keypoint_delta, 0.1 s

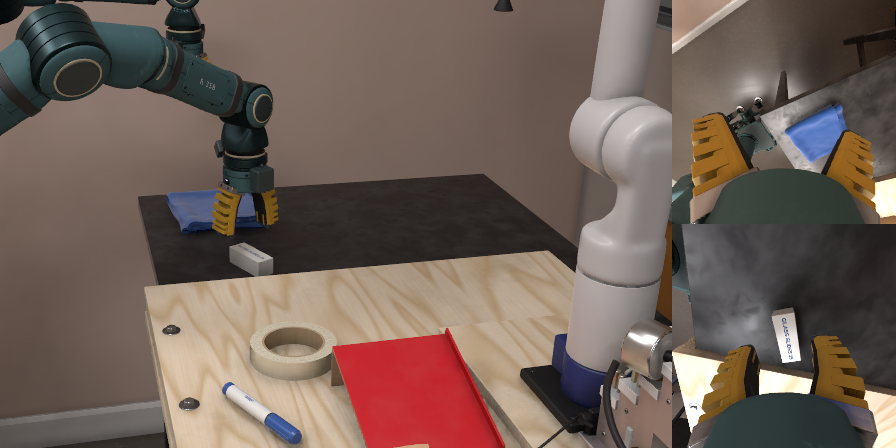R -129 572 1426, 0 100 0, 77 0 64, 55. L -278 457 1817, -1 100 0, 94 1 -34, 87. Camera 629, 1 37 93, 100 -3 0

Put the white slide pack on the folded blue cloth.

R503511498505499503497499498 L500500500
